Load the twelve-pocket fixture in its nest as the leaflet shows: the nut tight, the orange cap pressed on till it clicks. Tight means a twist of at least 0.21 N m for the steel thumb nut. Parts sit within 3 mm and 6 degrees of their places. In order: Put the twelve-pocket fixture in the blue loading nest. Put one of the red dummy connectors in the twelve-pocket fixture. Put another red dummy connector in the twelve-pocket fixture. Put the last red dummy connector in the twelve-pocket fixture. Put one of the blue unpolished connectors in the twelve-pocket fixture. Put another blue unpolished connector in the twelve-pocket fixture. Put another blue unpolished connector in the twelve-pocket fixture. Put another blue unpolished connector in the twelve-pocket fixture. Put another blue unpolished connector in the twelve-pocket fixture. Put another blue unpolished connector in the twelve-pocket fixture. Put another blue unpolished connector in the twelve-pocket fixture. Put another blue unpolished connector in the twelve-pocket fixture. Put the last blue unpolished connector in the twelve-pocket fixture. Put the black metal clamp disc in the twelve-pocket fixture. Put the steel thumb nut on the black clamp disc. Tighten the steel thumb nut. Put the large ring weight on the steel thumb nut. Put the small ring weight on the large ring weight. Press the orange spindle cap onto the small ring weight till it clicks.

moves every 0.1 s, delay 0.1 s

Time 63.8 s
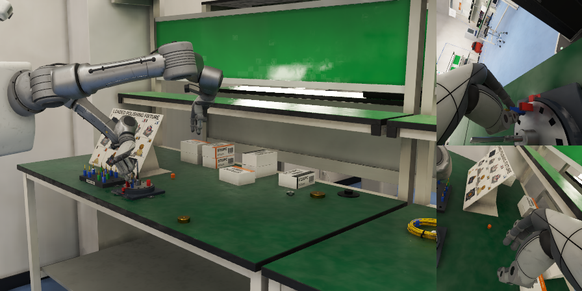C510 R480564720491600498475499597040t514523634i526579635m507579635r489543571e471499611 L420609698542588480531507595000t517461633i517440635m507451567r489453560e334526744

Lt505461479
Lt505461479
Lt505461479
L498499500t505461479
L498501500t505461479
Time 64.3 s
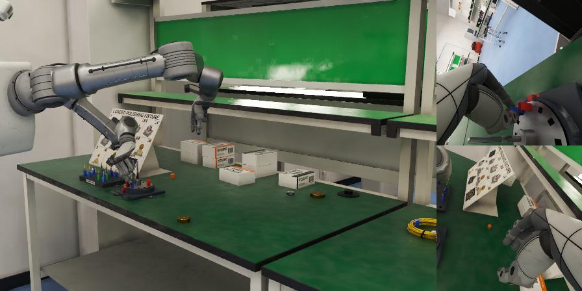C510 R480564720491600498475499597040t514523634i526579635m507579635r489543571e471499611 L420610698542588480531507595000t517461633i517440635m507451567r489453560e335527744

L499502499t505461479
L499503499t505461479
L499502499t503470486i506532483
L499501499t501489497i502512496
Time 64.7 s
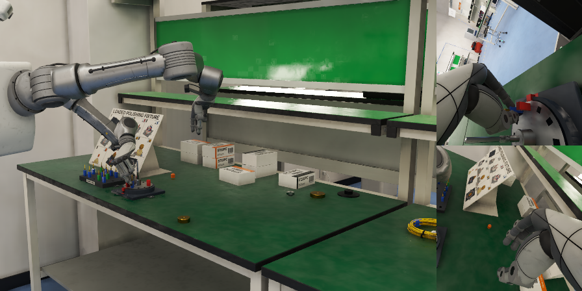C510 R480564720491600498475499597040t514523634i526579635m507579635r489543571e471499611 L420611698542588480531507595000t517461633i517440635m507451567r489453560e335527743

Lt500501500i500499500
hold
Li500499500
Lt500500499
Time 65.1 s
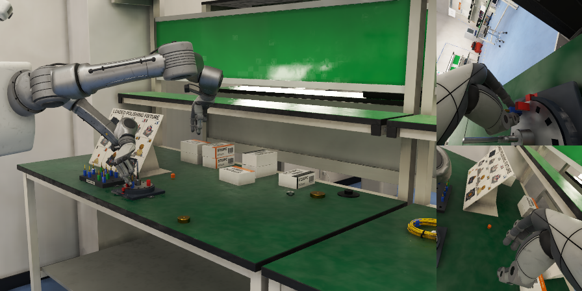C510 R480564720491600498475499597040t514523634i526579635m507579635r489543571e471499611 L420612698542588480531507595003t516464634i517438636m507451567r489453560e335528743

Lt500502499i499498499
Lt499505500i499493499m500501503r500501503
Lt499505501i499492500m500501505r500503507
Lt499502501i499495501m500501508r500503507
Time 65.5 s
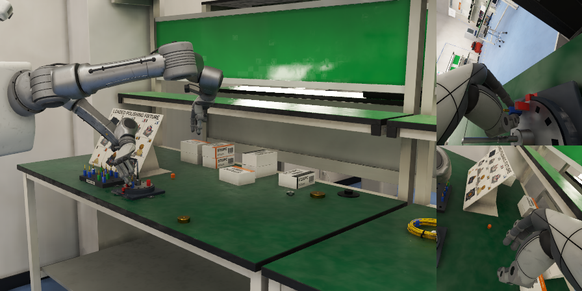C510 R481564720491600498475499597040t514523634i526579635m507579635r489543571e471499611 L420612698542588480531507595006t516466633i517435635m507452568r489453561e335528743

Lm500501507r500502506
Li500501500m499499504r500501504
L498498500m499500502r500500503
L498495500m500500502
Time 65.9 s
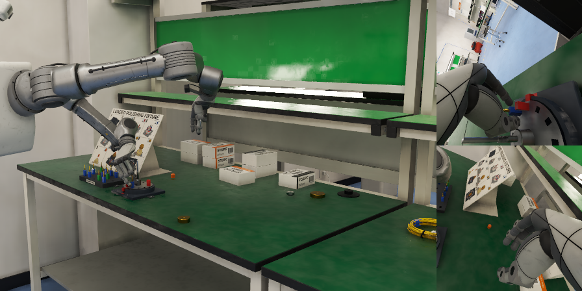C510 R480564720491600498475499597040t514523634i526579635m507579635r489543571e471499611 L420612698542588480531507595011t515468634i516430636m507453577r489457569e335528743

L498490500m500500503
L499485499
L498481500m500500502
L494480503
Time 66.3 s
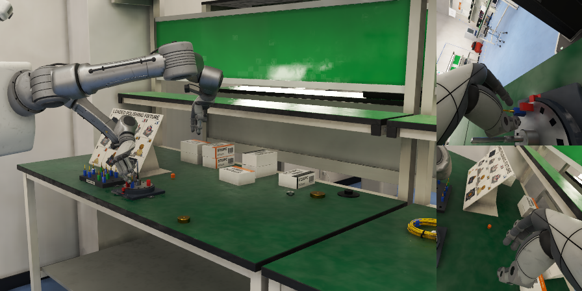C510 R480564720491600498475499597040t514523634i526579635m507579635r489543571e471499611 L420608698542588480531507595010t515468634i517430635m507453579r489456571e334525744

L489482508500499500500e493484507
L483485514500495500500
L478489518500490500500
L474492522499485499500
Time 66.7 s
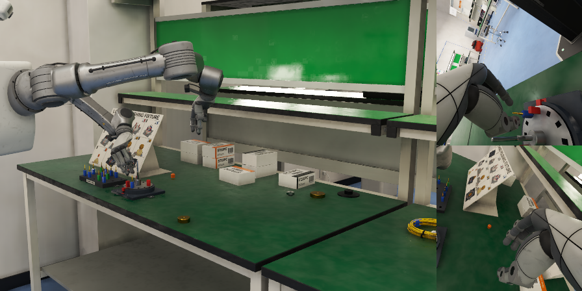C510 R481564720491600498475499597040t514523634i526579635m507579635r489543571e471499611 L417602701543588481530506595010t515468634i516430635m507453580r489456571e330518748

L473494523499482499500
L472497523499481499500
L472499522500481499500
L473500522500480500500
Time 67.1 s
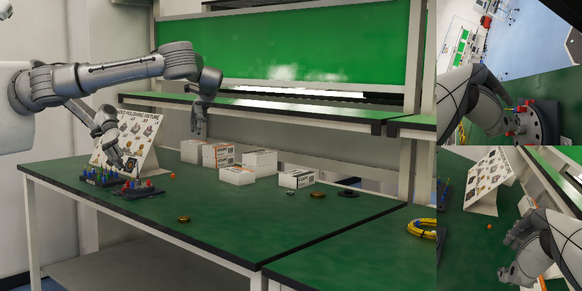C510 R480564720491600498475499597040t514523634i526579635m507579635r489543571e471499611 L406599712547588492503507600010t515468634i517430635m507453580r489456571e312514758

L473501522499480500500
L473503522499481499500
L474505521500481499500
L477508518500480499500
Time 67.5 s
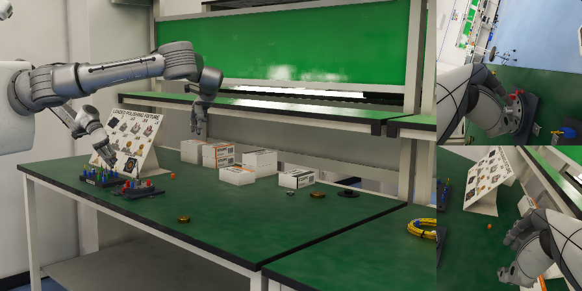C510 R481564720491600498475499597040t514523634i526579635m507579635r489543571e471499611 L397600721548588504478507597010t515468634i517430635m507453580r489456571e294514763

L481511516500480499500
L487513512500480499500
L491514508501481499500
L495513504501484499500
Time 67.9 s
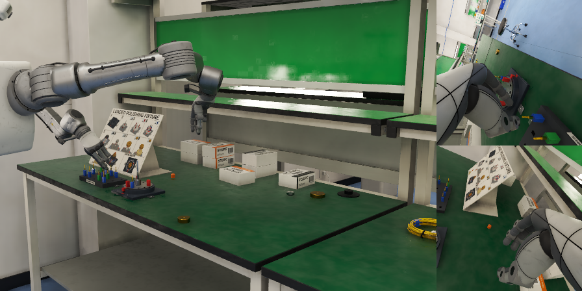C510 R480564720491600498475499597040t514523634i526579635m507579635r489543571e471499611 L388604730545587520448508585010t515468634i517430635m507453580r489456571e281518765

L497512501500487499500
L498507499500492499500
hold
hold
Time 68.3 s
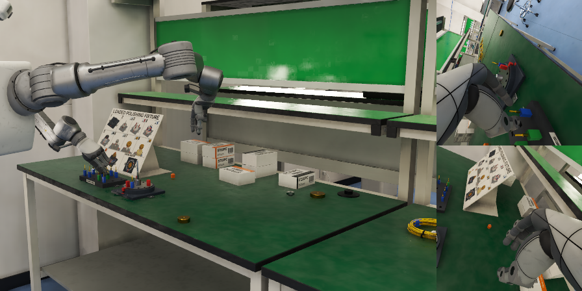C510 R481564720491600498475499597040t514523634i526579635m507579635r489543571e471499611 L386609732541587528432508573010t515468634i517430635m507453580r489456571e279524765

hold
L499504500
L500510501
L499511500
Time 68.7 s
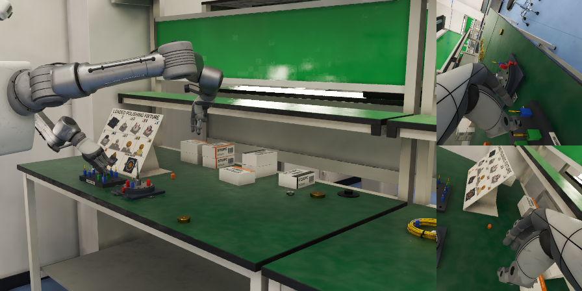C510 R480564720491600498475499597040t514523634i526579635m507579635r489543571e471499611 L386610732541586528432508573010t515468634i517430635m507453580r489456571e279525765

L499509500
L498506499
L498504500
hold
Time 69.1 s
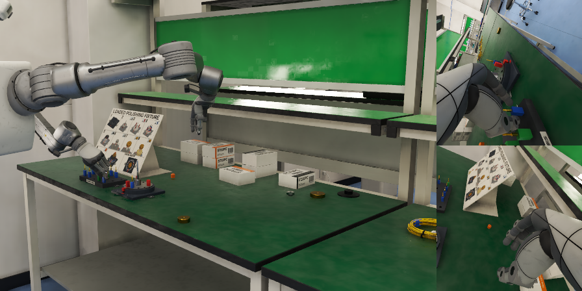C510 R480564720491600498475499597040t514523634i526579635m507579635r489543571e471499611 L386614732541586528432508573010t515468634i517430635m507453580r489456571e279530765

hold
L499499499
Lt500497500i500503500
Lt500496500i500505500
L499500500i500505500
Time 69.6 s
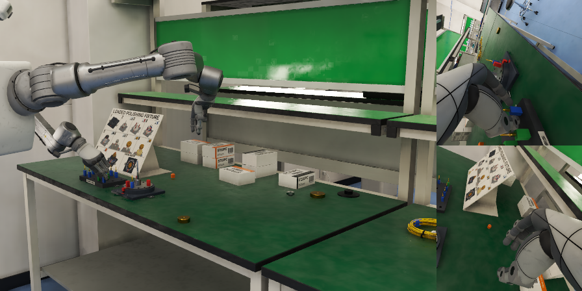C510 R480564720491600498475499597040t514523634i526579635m507579635r489543571e471499611 L386615732541586528432508573009t516468634i517431636m507453580r489456571e278530765

Lt501496500i501505500
Li501505500
L499499499t501496500i501505500
Lt500493498i501508497
